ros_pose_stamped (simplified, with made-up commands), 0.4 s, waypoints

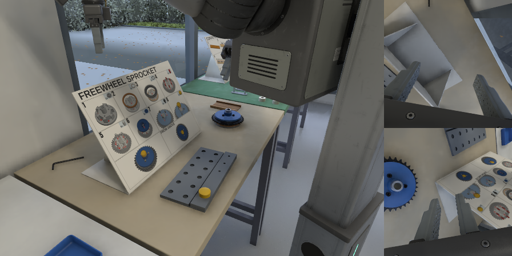R 431 -123 1085, -23 66 -71, -22 68 70, 24. L 572 299 1218, 0 0 -100, 90 -43 0, 80. Base. Camera -261 601 1358, 69 -56 -45, -63 -78 0
right_pose: {position: {x: 0.4310, y: -0.1233, z: 1.0854}, orientation: {x: 0.149, y: -0.913, z: -0.374, w: 0.066}}
right_gripper: {position: 0.0236}
left_pose: {position: {x: 0.5716, y: 0.2992, z: 1.2184}, orientation: {x: -0.847, y: -0.532, z: -0.002, w: 0.001}}
left_gripper: {position: 0.0797}
base: {forward: 0.0000, left: 0.0000, turn_left: 0.000}

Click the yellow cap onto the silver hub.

right_pose: {position: {x: 0.4306, y: -0.1219, z: 1.0856}, orientation: {x: 0.149, y: -0.913, z: -0.374, w: 0.066}}
left_pose: {position: {x: 0.5706, y: 0.3011, z: 1.2190}, orientation: {x: -0.847, y: -0.532, z: -0.002, w: 0.001}}
base: {forward: -0.0163, left: -0.0008, turn_left: 0.105}
